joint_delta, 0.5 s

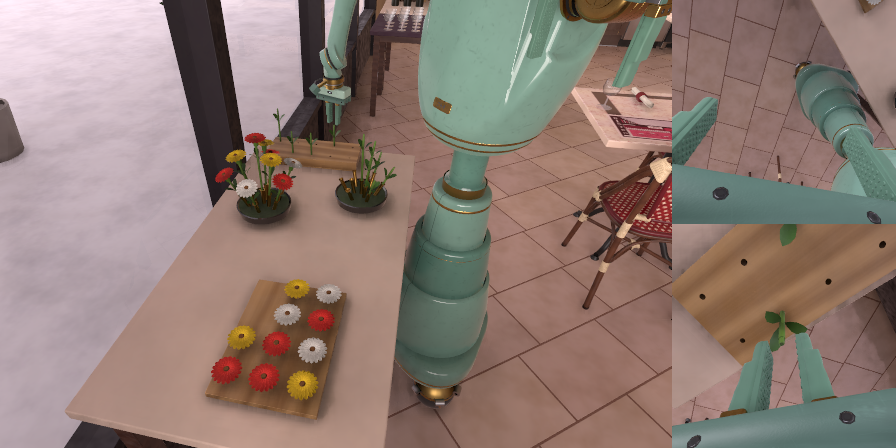R joints 20 88 -81 109 67 -41 21, 178 -476 938, 0 0 -100, 47 -88 0, 22. L joints 5 136 0 117 161 -90 46, 312 386 1394, 0 0 -100, 0 -100 0, 110. Torso joints 548. Base. Camera 817 686 1551, -38 -68 -63, -87 49 0

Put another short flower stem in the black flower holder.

R488455495447481519496494 L500500500500500500500500
